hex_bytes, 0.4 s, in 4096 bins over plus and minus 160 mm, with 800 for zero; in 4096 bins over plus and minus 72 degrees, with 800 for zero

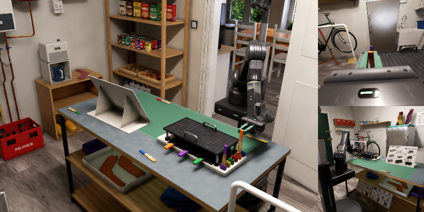R 408 693 1279, -71 3 -70, -70 0 71, 15. Base. Camera 875, 0 40 92, 100 -1 0

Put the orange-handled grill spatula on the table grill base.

7A87F48038018197FFFFF800800800
